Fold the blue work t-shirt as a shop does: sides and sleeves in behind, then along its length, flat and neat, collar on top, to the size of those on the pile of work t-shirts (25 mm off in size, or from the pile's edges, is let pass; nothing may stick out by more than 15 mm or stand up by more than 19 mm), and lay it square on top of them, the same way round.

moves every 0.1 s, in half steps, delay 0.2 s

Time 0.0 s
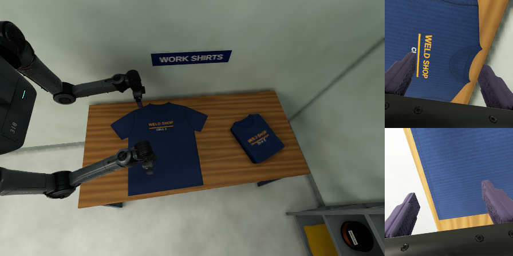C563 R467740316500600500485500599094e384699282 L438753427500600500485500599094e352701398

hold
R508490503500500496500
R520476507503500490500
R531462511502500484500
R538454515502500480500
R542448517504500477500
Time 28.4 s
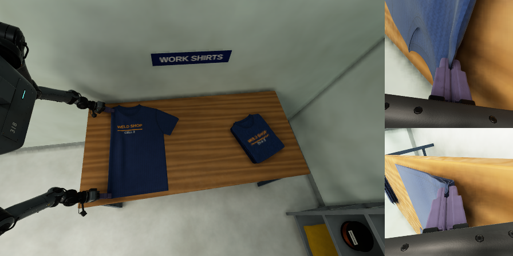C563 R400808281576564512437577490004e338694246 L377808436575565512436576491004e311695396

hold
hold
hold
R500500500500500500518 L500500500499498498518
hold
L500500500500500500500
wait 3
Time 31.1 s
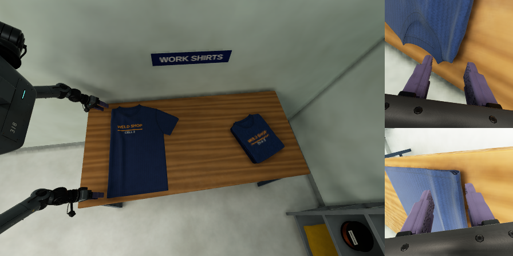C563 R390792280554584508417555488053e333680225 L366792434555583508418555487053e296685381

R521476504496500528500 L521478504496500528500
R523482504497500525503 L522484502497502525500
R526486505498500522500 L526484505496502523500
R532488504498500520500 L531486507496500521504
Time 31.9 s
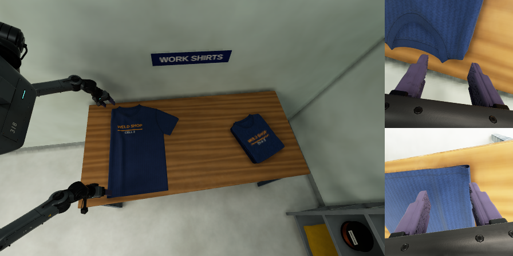C563 R402784282521598503403521485062e343681221 L378784436521598503403521486060e304691387

R532496504499500513500 L535496505498500512500
R532496504498500512500 L532498504497500510505
R528498506499500509500 L530498505499500507500
R526500505500500506500 L526498505500500506500
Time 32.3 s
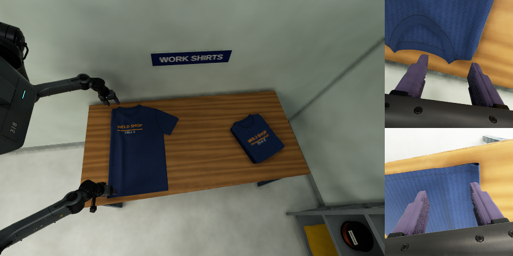C563 R409783283511599502402511485062e344687228 L386783437512599502402512485060e312695390

R514500503 L515500500500500504500
L506500500499500503497
R499500498498500501500 L500500500500500500500
hold
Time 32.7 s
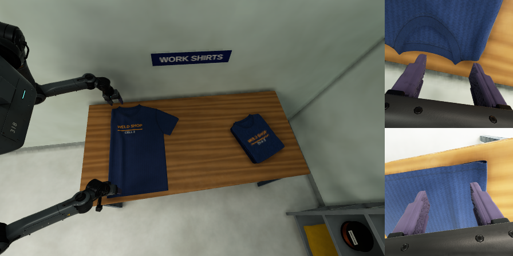C563 R413783283509600502401509485062e346690232 L389783438508600501401509485065e316697392

L500500500500500500507
hold
hold
B503500500
B513500500
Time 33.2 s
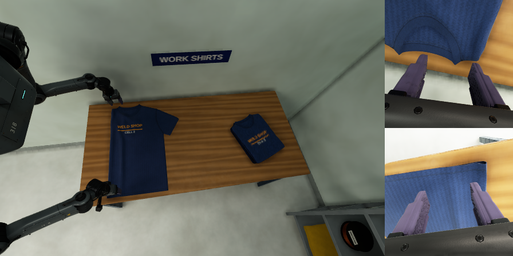C563 R413783283508600501401508485062e346690232 L389783438509600501401509485062e316697392

B528500500
L507498501 B541500500
B551500500
B557500500
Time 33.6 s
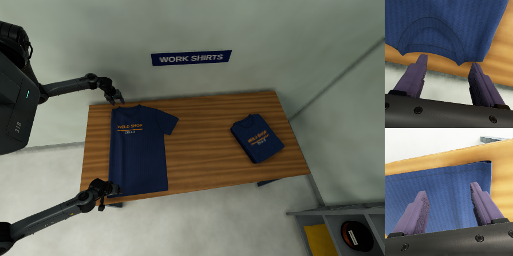C563 R420783284508600501401508485062e356690234 L397783439509600501401509485062e327697393

R501500502 B559500500
B557500501
B552500501
B543500500
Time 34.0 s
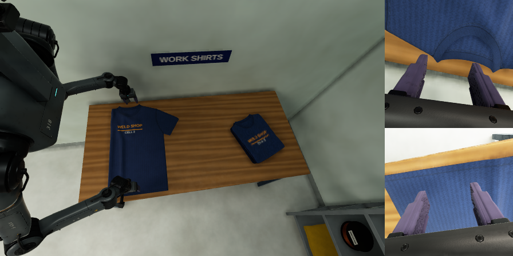C563 R446782288509600501401509485062e382690238 L422782443509600501401509485062e352697397

B531500500
B517500500
hold
hold
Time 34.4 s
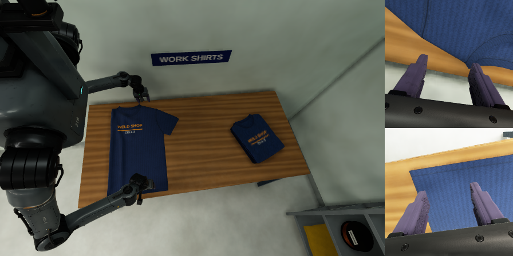C563 R463782291509600501402509485062e396690240 L440782446509600501402509485062e366697399

hold
hold
hold
hold
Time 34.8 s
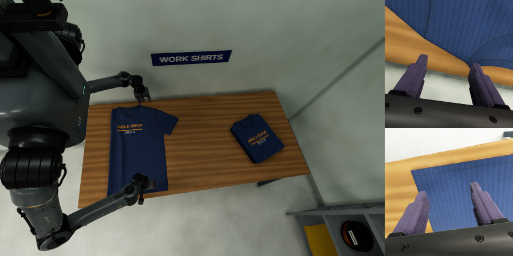C563 R462783291508600501401508485062e396690240 L439783446509600501401509485062e366697399

R500514500 L500514500
R500528500499500503500 L499528498499500503500
R500538500500500504500 L499536498500500504500
R503542501 L502542499500500504500
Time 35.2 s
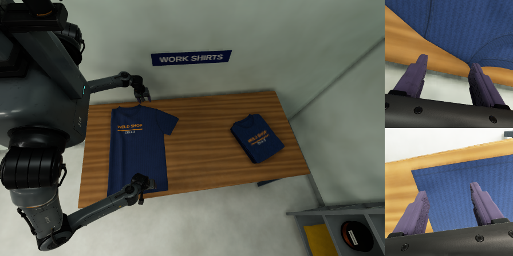C563 R463785291508600501401508485062e397690241 L439785445508600501401508485062e366697401

R501548502500500504500 L503548497
R500552500 L502552495500500504500
R501552502500500504500 L501552497500500504500
R502550499500500504500 L501550497500500504500
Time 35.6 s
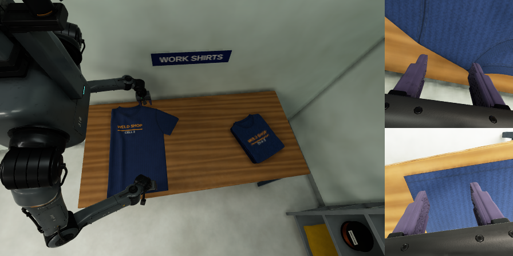C563 R463795291505600501401505485062e402693244 L440795445505600501401505485062e369698406

R501548502500500504500 L499548498500500504500
R498546501 L501544497500500504500
R500540500499500503500 L499538498
R502530499 L501530497
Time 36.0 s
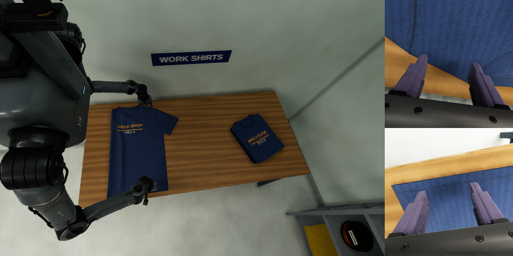C563 R463806291501600500401501485062e408696249 L440806444501600500401501485062e375699410

R501516502501500502500 L502516499
L500506500501500502500
hold
hold
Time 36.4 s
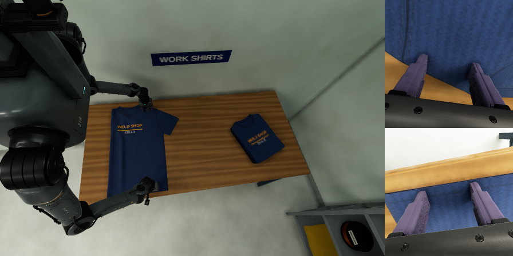C563 R463811292500600500401500485062e410697251 L440811444500600500401500485062e378700411

hold
R499502498 L500502500
R499504498 L500504500
R500506500 L500506500
L500506500
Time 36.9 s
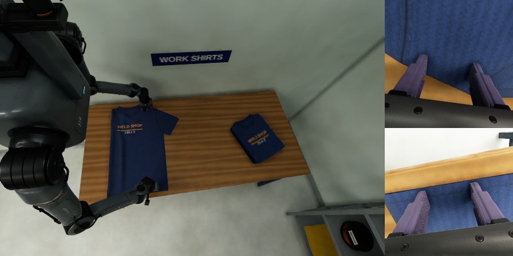C563 R463812291500600500401500485062e410697251 L440812444500600500401500485062e378700412

R500504500 L500506500
R500504500 L500508500
L500506500
hold
L500504500
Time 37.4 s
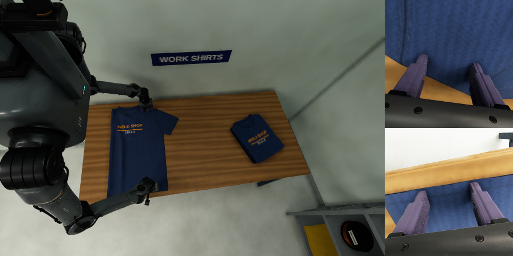C563 R463812291500600500401500485062e410697251 L440812444500600500401500485062e379700412

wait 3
L500506500
hold
hold
R500504500500500500496 L499504498500500500496
R498504501 L497504499
R496504500500500500492 L496506500500500500492
L493506499
R493504499500500500497 L493506499500498500490
L492506497
R491504499500500500496 L492506497500500500497
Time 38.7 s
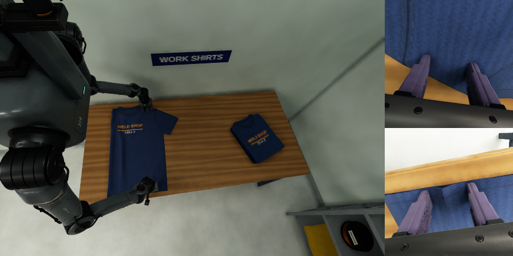C563 R463812291500600500401500485052e410697251 L439812444500600500401500485050e378700412

R490504497 L490506497
R490504497500500500496 L490506497500500500496
R490506497 L488506496
R490504497500500500497 L490506497498500501497
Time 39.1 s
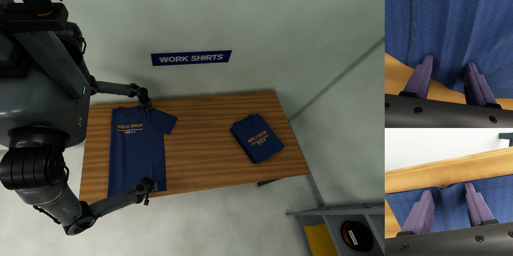C563 R462812291500600500401500485044e409697251 L439812444500600500401500485044e377700411

R490504497 L490506497
R492504497501500502496 L490508497501500502496
R490504497 L488508496
R491504499500500500496 L490506496500500500496
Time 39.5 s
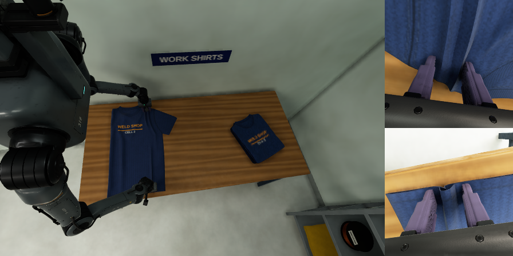C563 R461812291500600500401500485037e409696250 L438812444500600500401500485037e377700411

R490504497 L488508496
R492504497500500500497 L490508497500500500496
R490504497 L488506496
R490506497500500500496 L490506496499500503497
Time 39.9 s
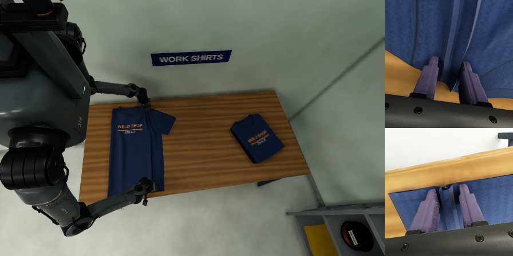C563 R460812291500600500401500485030e408696250 L437812444501600500401501485029e376699411

R490506497 L488508496
R490504497499498503496 L490506497500500500496
L488506496
R490506497500500500496 L490508497500500500496
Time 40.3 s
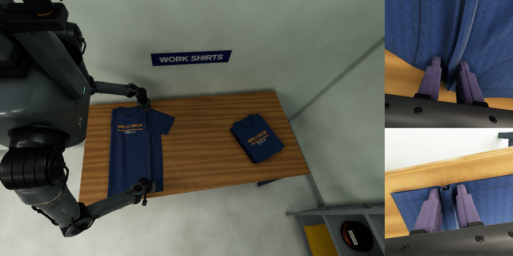C563 R459812291501600500401501485022e408696250 L436812444500600500401500485022e375699411

L488508496499500503500
R490504497500500500496 L488508496499500503496
R488504496
R488506496501500502496 L488508496500500500496
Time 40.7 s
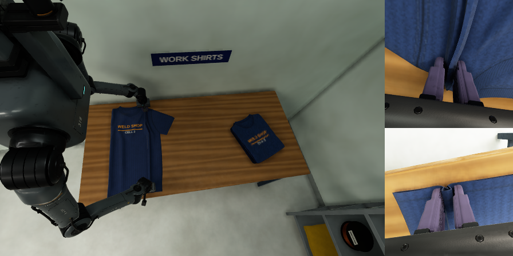C563 R459812291501600500401501485015e407696249 L435812444500600500401500485015e375699410

hold
R490504497498500501497 L488506496499500503497
R488504498 L488506496
R488506498501500502497 L488508496500500500497
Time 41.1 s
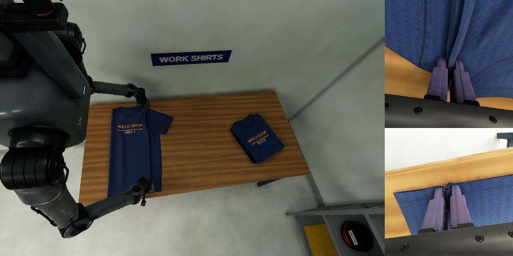C563 R458812291500600500401501485008e407696249 L435812443501600500401501485008e374699410

R490506497501500502500
R490504497 L488506496
R490504497 L490506496499500503500
L492508497
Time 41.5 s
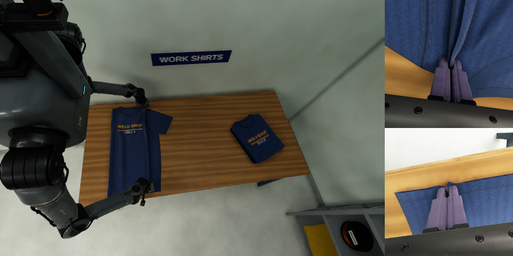C563 R457812291501600500401501485004e406696248 L434812443501600500401501485006e373699410

R495504498500500500490
hold
R495506498
hold
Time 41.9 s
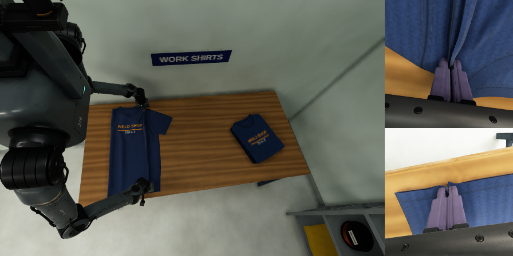C563 R457812291501600500401501485004e406695248 L433812443500600500401500485006e373699410

R495504498
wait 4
R492494497499500503500 L492496497
R491484495 L490486497
R492474497 L489476500
R493470499 L492470501
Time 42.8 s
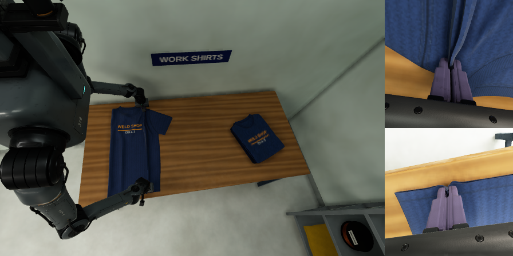C563 R455810290500600500401500485004e405695247 L432811443500600500401500485006e372699409

R490468497 L488468498
R488468496 L487468499
R484468498 L484468498
R481470497 L481470497
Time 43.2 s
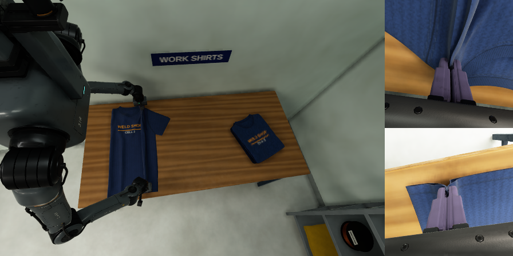C563 R453803290500600500401500485004e401693243 L430803443500600500401500485006e367697406

R479474496 L480472498
R479478496 L480476498
R481480497 L480480498
R484484498 L482486499
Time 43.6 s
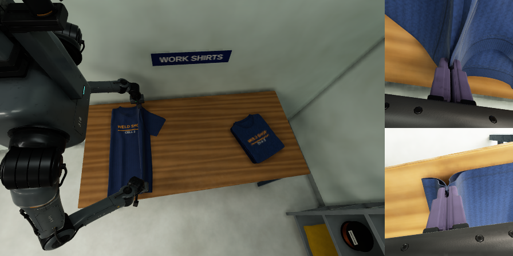C563 R449797289500600500401500485004e396690240 L426797442500600500401500485006e362695402

R489492500 L491492499
hold
hold
hold
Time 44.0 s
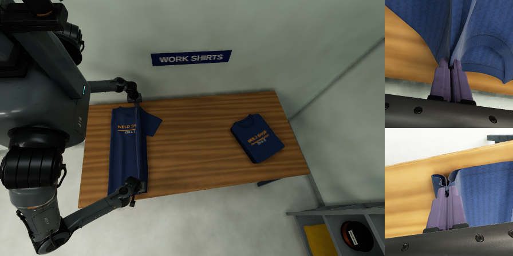C563 R447795289500600500401500485004e394688238 L423795442500600500401500485006e359694400

hold
hold
hold
hold
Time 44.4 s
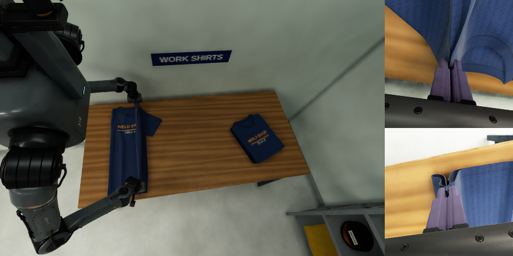C563 R447795289500600500401500485004e395688238 L423795442500600500401500485006e360694400

hold
hold
hold
R500498500 L498500501
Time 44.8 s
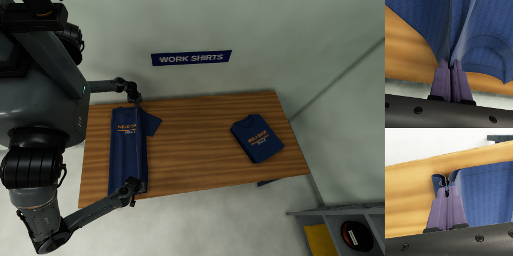C563 R447795289500600500401500485004e395688238 L423795442500600500401500485006e360694400

R493492499 L494492500
R486484497 L487484499
R481480495 L480478498
R481476495 L478476498
R477474496 L477474496e481490486
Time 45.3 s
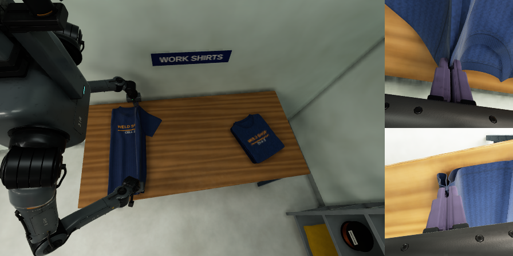C563 R444792288500600500401500485004e392687236 L421792441500600500401500485006e357693398

R475472497 L474472495
R472470496 L471468497
R472468494 L471468497
R469466493 L468468496
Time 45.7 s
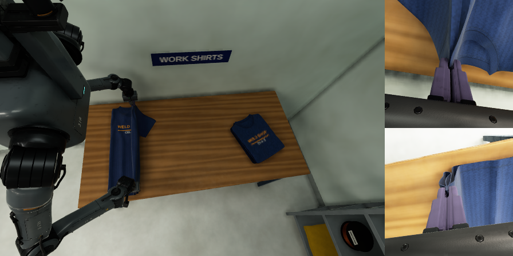C563 R439785288500600500401500485004e388682232 L415785441500600500401500485006e353691393

R466466497 L468466496
R465466495 L466464497
R464464495 L464464495
R463462494 L461464494e483484481
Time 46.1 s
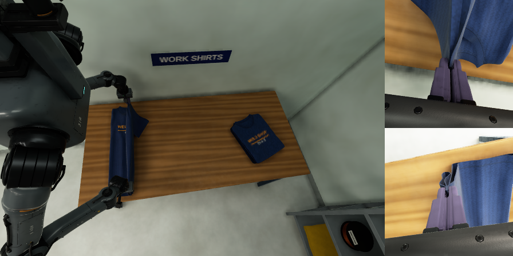C563 R431778286500600500401500485004e384676226 L408778440500600500401500485006e350688386

R461464494e487464473 L461464494e475482497
R461464494 L462462498e473482502
R461464494 L462462496e471480503
R463464494 L461464494e474478500
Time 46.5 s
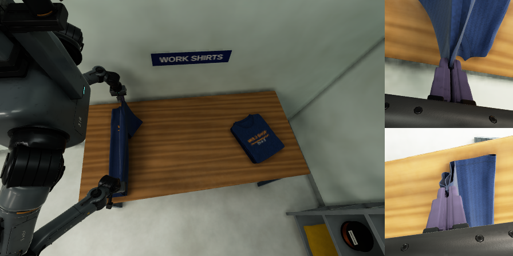C563 R423770285499600500401500485004e382668220 L400769438500600500401500485006e346684383

R461466494 L461466494e469474504
R460468493 L461468494e461470511
R461468494 L461470494e464470506
R464470495 L463472494e472472496
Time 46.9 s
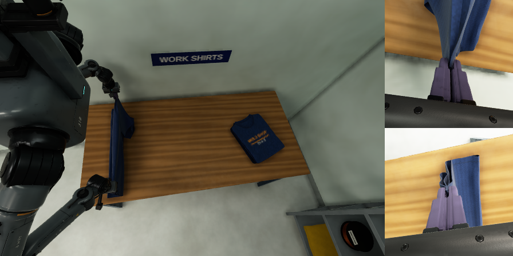C563 R414762284500600500401500485004e384660213 L391762437500600500401500485006e338678384

R465474495 L464474495e468464502
R465478493 L464476497e461458510
R465478495 L466478497e467462505
R472480494 L470480495
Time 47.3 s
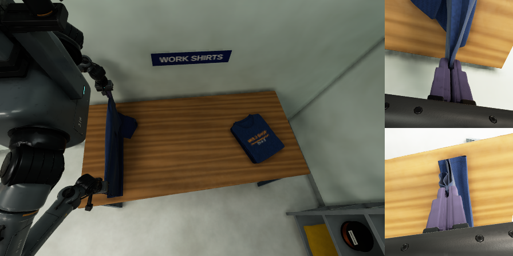C563 R406756283499600500401499485004e387654208 L383756436500600500401500485006e331670384

R474482495e507494495 L472482496
R476486495e511496495 L475484497
R481488495e507498497 L481488497
R488494498e502502499 L488492498
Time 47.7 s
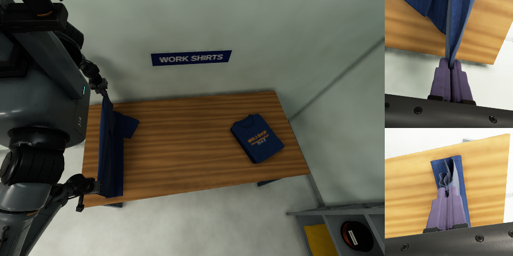C563 R400752281500600500401500485004e388652207 L377752435500600500401500485006e327664382

Re501502502
hold
hold
hold
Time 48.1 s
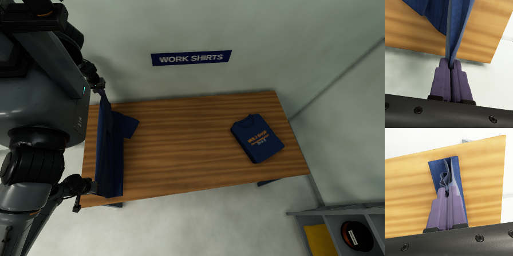C563 R399751281500600500401500485004e389652207 L375751435500600500401500485006e326663382

R500498500
hold
L498500501
hold
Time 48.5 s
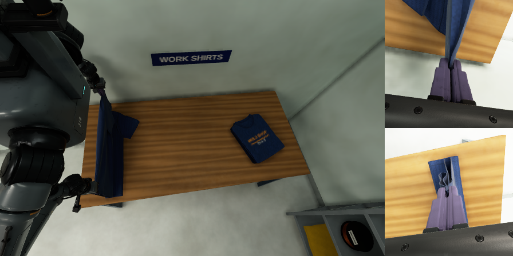C563 R399751281500600500401500485004e389652207 L375751435500600500401500485006e326663382

hold
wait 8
R502508499 L503508501
R504516500 L504516500
R507520501 L506520500
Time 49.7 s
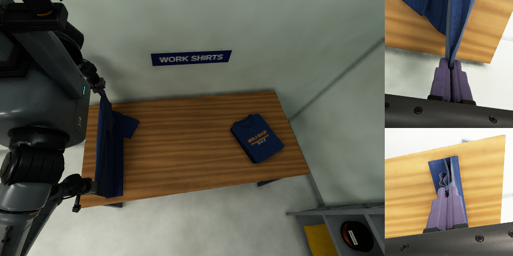C563 R399751281499600500401499485004e389653207 L375751435500600500401500485006e326663381

R509520501 L509520501
R512520502 L510520503
R512520502 L512520502
R512520504 L514520503501500502500
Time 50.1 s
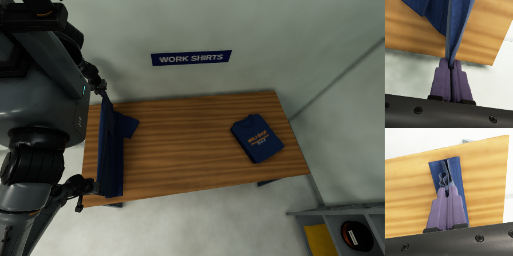C563 R400755281500600500401500485004e390654208 L377756435500600500401500485006e328666381

R519518503 L519520503
R521518504 L521518504501500502500
R525518503499500503500 L525518503499500503500
R527518502500500504500 L526516505500500504500
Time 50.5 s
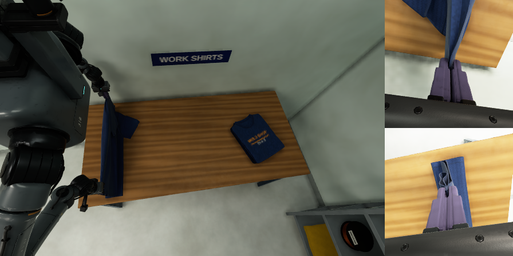C563 R404760282500600500401500485004e390657209 L380760435499600500401499485006e331670382

R530518505500500504500 L530518505500500504500
R528518504500500506500 L529520503500500504500
R528520504499500507500 L528520506500500506500
R527522502499500507500 L528522506499500507500
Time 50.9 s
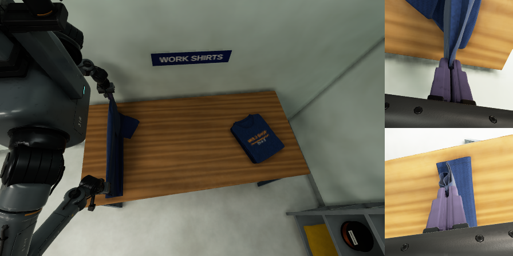C563 R410764283497600499401497485004e389660211 L386764436496600499401496485006e335675386

R528524504499500507500 L528522506499500507500
R526524505499500507500 L528524504499500507500
R526524505499500507500 L528524504499500507500
R528526504499500509500 L528526504499500509500
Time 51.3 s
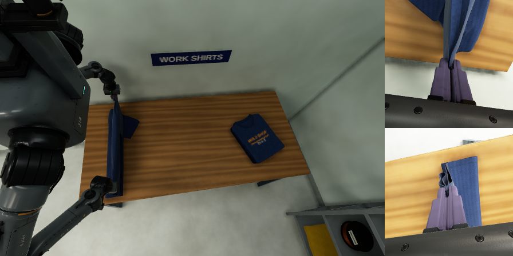C563 R416769284492600498401492485004e384669219 L392769437491600499402491485006e341682391

R528526504498500512500 L528526504500500511500
R528526504498500512500 L528526504500500511500
R528528504498500512500 L528526506499500509500
R528528504498500512500 L528526504497500510500
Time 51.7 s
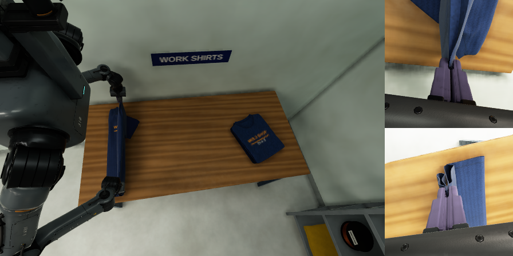C563 R422775285485599498402485485004e381680232 L399775438484599498402484485006e348688395

R528526504498500512500 L528526504498500512500
R528526504498500512500 L529526503498500512500
R526528505496500512500 L528526506498500512500
R526528505496500512500 L528526504498500512500
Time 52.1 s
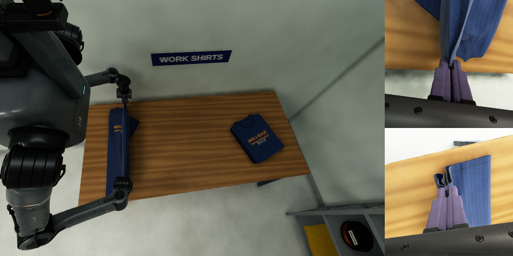C563 R428781285477597497404477486004e386689246 L405781439476597496404476485005e357693400

R528526504497498510500 L528526504500500511500
R529526503497500510500e543526541 L526526505500500511500
R527526502498500512500e539524549 L526526505498500512490
R526526505498500512500e538520551 L526526505498500512500
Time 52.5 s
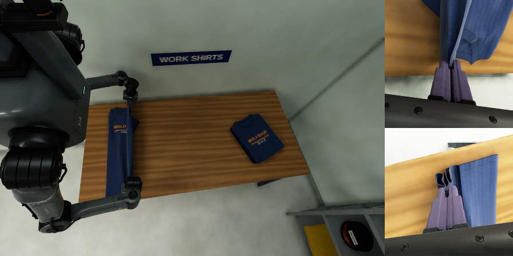C563 R434787286469595495406469486004e395696255 L411787440468595496407468485005e365697406

R524526505498500512500e536516546 L525524503497500510500
R523524504498500512500e538514541 L523524504498500512500
R525524503498500512500e540510533 L525524503498500512500
R527522502497500510500e541508526 L528524504499500509500
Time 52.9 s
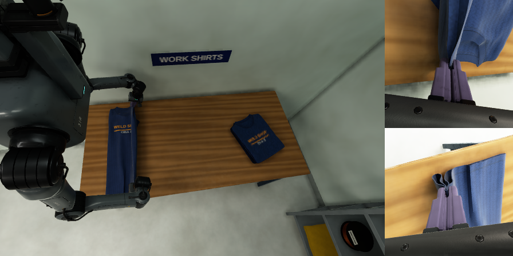C563 R440793287460592494409460486004e403700265 L416793441460591494410460486005e375699412

R523522504497500510500e546506518 L525524503497500510500
R522522502497500510500 L523522504498500512500
R523520504497500510500 L523520504500502511500
R523520504498500512500 L523518504499502509500
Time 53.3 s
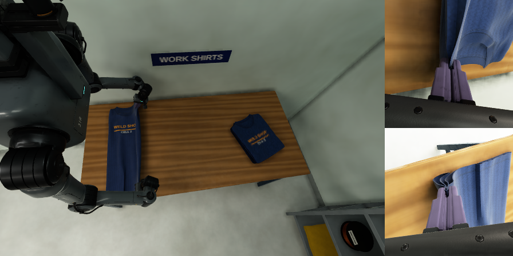C563 R445798288453588493413452487004e414701269 L422798442452588492413452487005e386700418

R521520504498500512500 L520518502497500510500
R523518504499500509500 L522518502497500510500
R520516502499500509500 L521516504499500509500
R519516503499500509500 L520516502499500509500
